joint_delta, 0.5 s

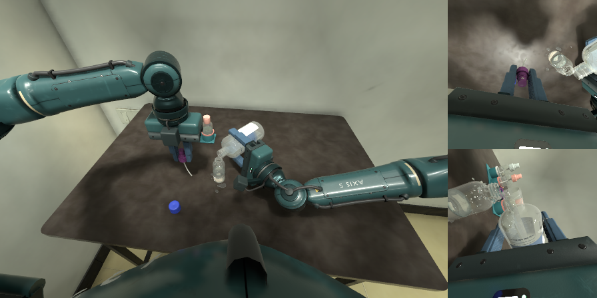R joints 79 35 -117 120 -42 -55 -149, 476 14 102, 77 64 -1, 4 -4 100, 64. L joints 91 41 -85 114 93 -95 72, 405 139 111, 0 0 -100, -1 -100 0, 22. Torso joints 269. Base. Head 5 45. Camera 110 7 442, 70 6 -71, 9 -100 0

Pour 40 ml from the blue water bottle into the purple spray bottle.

R500500500500500499499490 L500500500500500500500478
